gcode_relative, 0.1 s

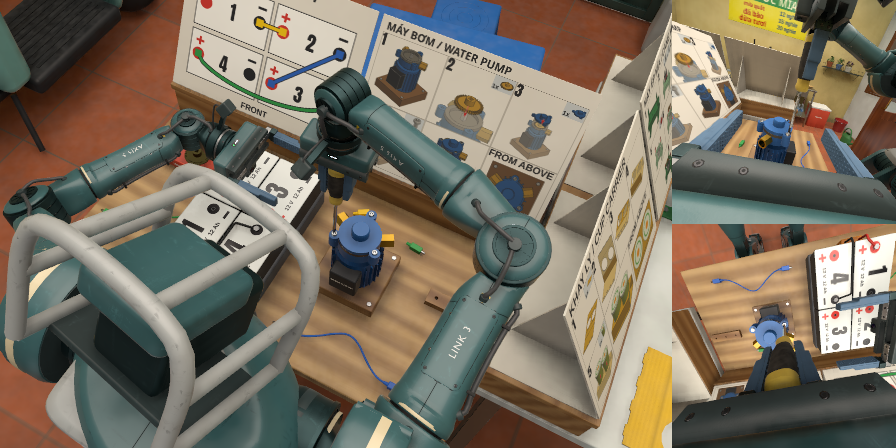R 437 20 316, -2 0 -100, -5 100 0, 29. L 465 129 243, 0 -100 -1, -100 0 1, 110. Base. Camera -98 -231 1163, 48 22 -85, 47 -88 3

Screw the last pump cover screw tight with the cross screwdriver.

T1 G91 G1 X-0.1 Y0.6 Z-0.1 A-0.1 B0.2 C9.5 S0.1
